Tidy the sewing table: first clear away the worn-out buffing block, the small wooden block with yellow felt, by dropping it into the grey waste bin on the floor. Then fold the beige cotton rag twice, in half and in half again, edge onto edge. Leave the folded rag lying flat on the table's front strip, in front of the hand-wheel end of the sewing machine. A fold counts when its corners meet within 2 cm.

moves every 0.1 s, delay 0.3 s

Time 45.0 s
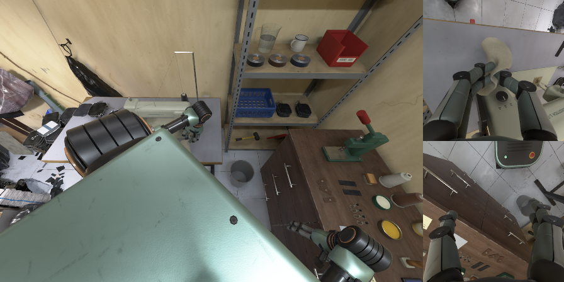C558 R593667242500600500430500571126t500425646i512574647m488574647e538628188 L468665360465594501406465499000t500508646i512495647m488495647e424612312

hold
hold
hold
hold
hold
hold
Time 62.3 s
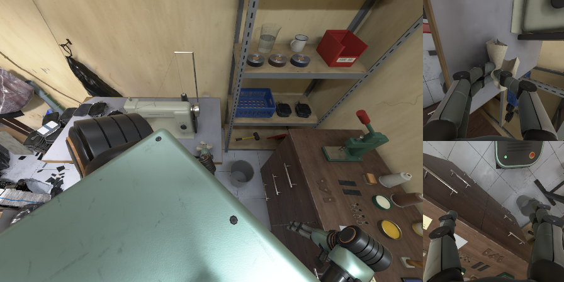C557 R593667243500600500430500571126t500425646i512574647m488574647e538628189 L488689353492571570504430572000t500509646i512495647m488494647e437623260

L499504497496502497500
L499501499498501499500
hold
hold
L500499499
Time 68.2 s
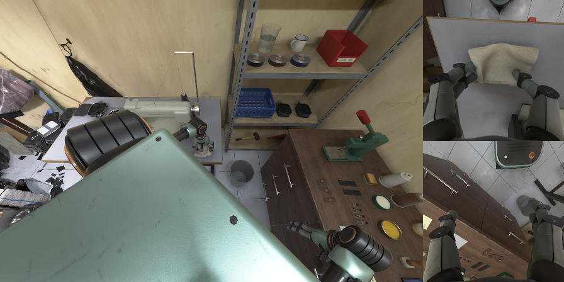C558 R593667243500600500430500571126t500425646i512574647m488574647e538628188 L488694360508600500400508501057t500540645i512466647m488466647e429618304

L501500499
L500500499500500502500
L500500498500500502500
Li500501500m500501500
hold
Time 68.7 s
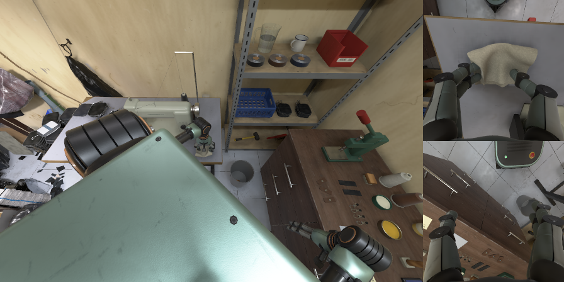C558 R593667242500600500430500571126t500425646i512574647m488574647e538628188 L489694360502600500400502501050t500537645i512471647m488471646e433620303

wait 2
L500491500
L500482500
L500480499i500492500m500493500
L499482499t500503500i500489500m500489500
L499489498
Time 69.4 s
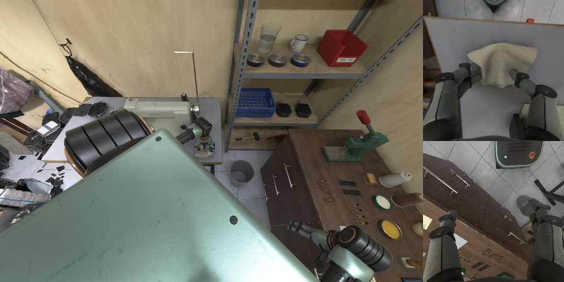C558 R593667242500600500430500571126t500425646i512574647m488574647e538628188 L489692360502600500400502501048t500537645i512472647m488472646e433620304

L500496499500500501500
hold
L500499499
hold
hold
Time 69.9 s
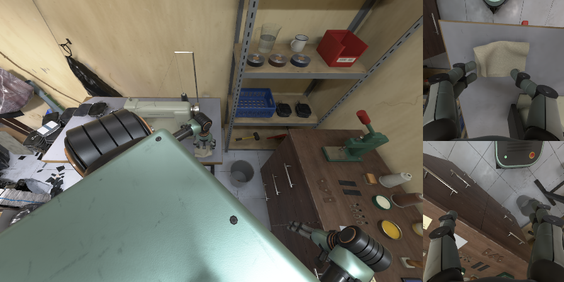C558 R593667242500600500430500571126t500425646i512574647m488574647e538628188 L489686360501600500400501501061t500539645i512462647m488462646e431619305

hold
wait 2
L494499492500493499500t500503500i500497500m500497500
L488499485500486498500
L486500483501484497500
L489501486501486497500m500499500
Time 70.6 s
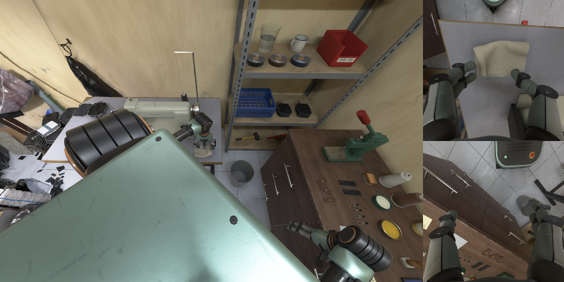C558 R593667242500600500430500571126t500425646i512574647m488574647e538628188 L489686359501600500400501500062t500540645i512461647m488461646e429618305

L493506492500492499500
L498510496
L502510499
L504508501500500501500
L503507501500500502500
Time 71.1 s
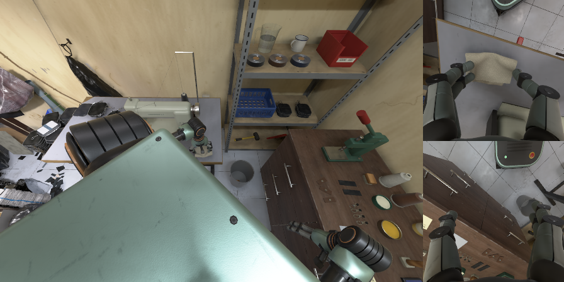C557 R593667243500600500430500571126t500425646i512574647m488574647e539628189 L484688353504600501403505477067t500542645i512459647m488459646e422615301

L502507500
L502506500500500501500
L502506499
L501503499500500501500
L500500499500500501500
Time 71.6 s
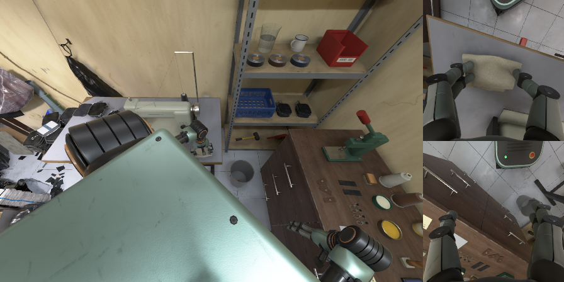C558 R593667243500600500430500571126t500425646i512574647m488574647e538628188 L485693354502600501403503477067t500542645i512459647m488459646e427619300

hold
hold
L500491499
L500483499
L499480500
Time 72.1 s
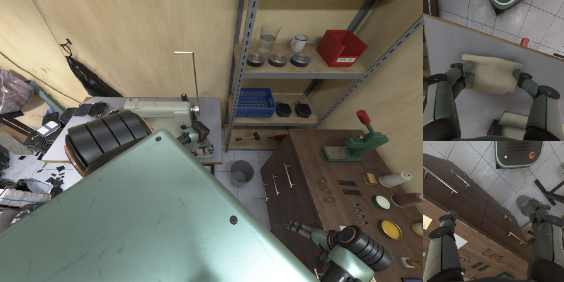C558 R593667243500600500430500571126t500425646i512574647m488574647e538628189 L485694353501600500403501477067t500543645i512459647m488459646e429619299

L499479499
L499481499
L499484499
L500491499
L500496499
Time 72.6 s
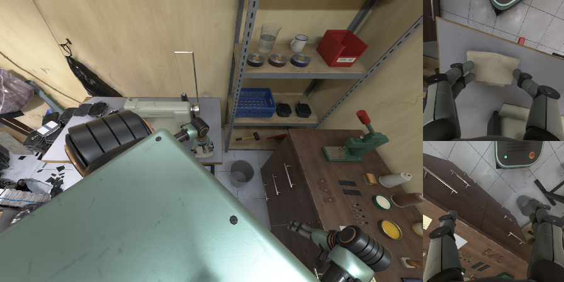C558 R593667243500600500430500571126t500425646i512574647m488574647e538628188 L485686353501600501403501477067t500543645i512459647m488459646e424616302

hold
L500499499
L500500499500498500500t500504500i500496500m500496500
L499500499500489500500
L497501500500479500500
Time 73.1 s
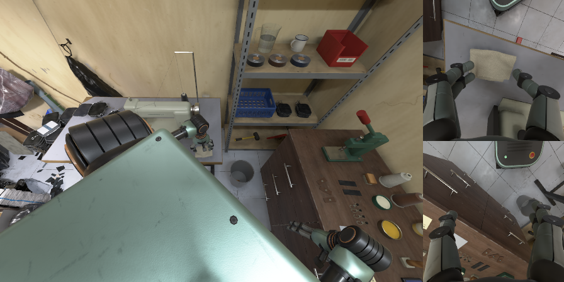C558 R593667243500600500430500571126t500425646i512574647m488574647e538628188 L485683354501600500403501477067t500543645i512459647m488459646e423615303

L496501500500475500500i500498500
L496501500500474500500
L497501500500474500500
L497502500499474501500
L497502500499474501500
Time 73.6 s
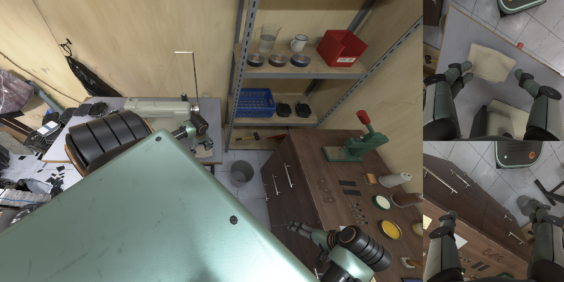C558 R593667243500600500430500571126t500425646i512574647m488574647e538628188 L484683354501600500414501448075t500546645i512455647m488455646e423615304

L497502500500474500500
L497502500500474500500
L496502500500474500500
L496505501500474500500
L494508501500474500500
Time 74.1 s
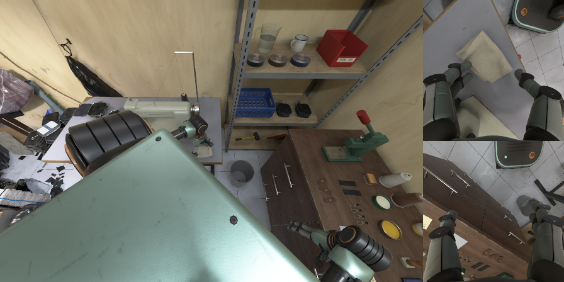C558 R593667242500600500430500571126t500425646i512574647m488574647e538628188 L483685354500600500450500413075t500546645i512455647m488455646e423615304

L494510501500475500500
L495510501500478500500
L497506500500486500500
hold
hold
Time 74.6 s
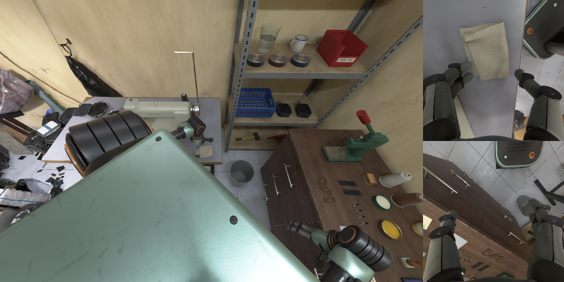C558 R593667242500600500430500571126t500425646i512574647m488574647e538628188 L480689355500600499496499400075t500546645i512455647m488455646e422615304

L498502499501501494500t500499500i500501500m500501500
L497505499502501487500t500495500i500503500m500504500
L496505499503501486500t500499500i500501500m500501500
L497505500502501488500t500496500i500503500m500503500
L499505499501501493500t500501500i500501500m500499500
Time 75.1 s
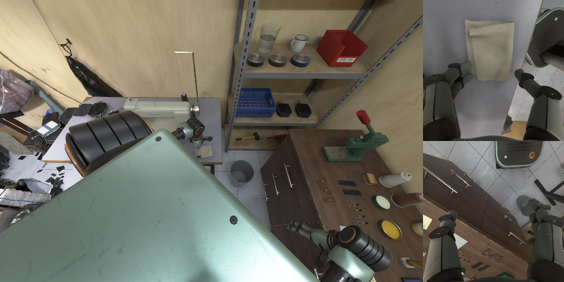C558 R593667243500600500430500571126t500425646i512574647m488574647e538628188 L479692356507600500504500400074t500546645i512455647m488455646e417612304

L500505499i500501500
Li500499500m500499500
hold
hold
L499500499
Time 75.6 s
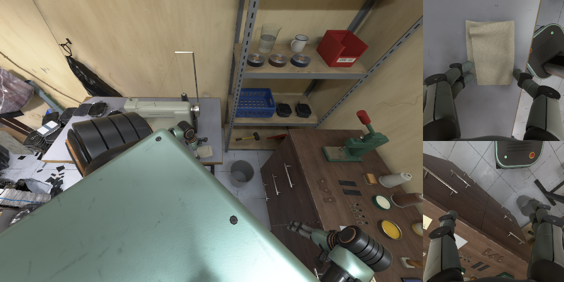C558 R593667242500600500430500571126t500425646i512574647m488574647e539628188 L479695356520598502502502400070t500544645i512457647m488457646e414609304

Lt500496500i500504500m500504500
Lt500497500i500503500m500503500
Lt500493500i500505500m500505500
Lt500490499i500507500m500508500
Li500507499m500509500
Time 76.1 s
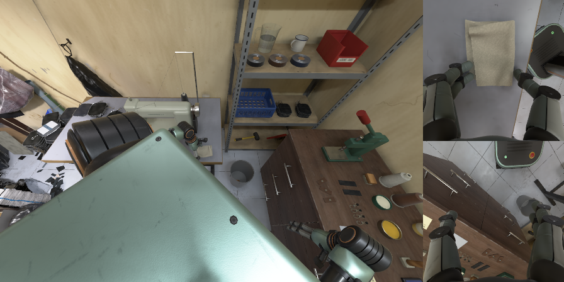C558 R593667243500600500430500571126t500425646i512574647m488574647e539628189 L479695356520598502502502400069t500543645i512458647m488457646e414609304

Lt500492499i500507499m500509500
Li500505500m500507500
hold
Li500503500m500504500
Lt500500501
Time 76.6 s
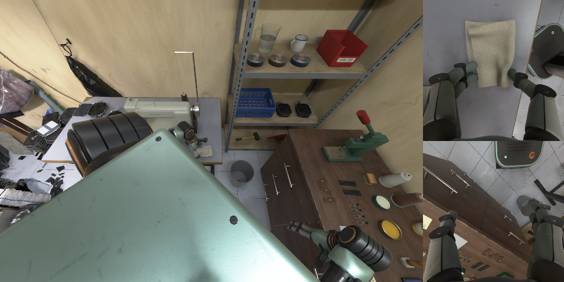C558 R593667243500600500430500571126t500425646i512574647m488574647e539628188 L479695356520598502502502400050t500532645i512466646m488465646e413609304

Li500501500
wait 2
L500498499
L500497499t500503500i500497500m500499500
L500496499t500509500i500492500m500492500
Lt500512500i500488500m500488500
Lt500510500
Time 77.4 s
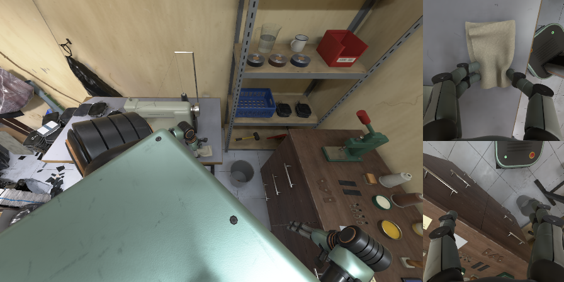C558 R593667243500600500430500571126t500425646i512574647m488574647e539628188 L479695356520598502502502400045t500531645i512469646m488469646e413608304

L500498499t500506500
L500496499
L500494499
L500491499
L500486499
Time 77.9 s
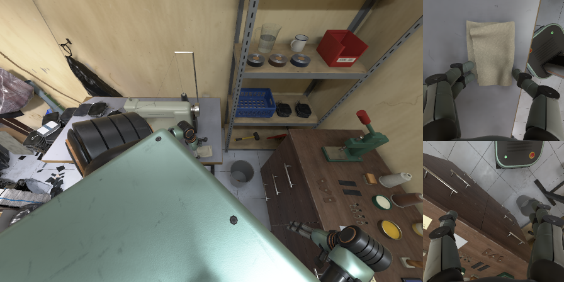C558 R593667243500600500430500571126t500425646i512574647m488574647e539628188 L479694356520598502502502400068t500543645i512458646m488458646e413608304

L500479499
L499477499
L499485499
L500494499
hold
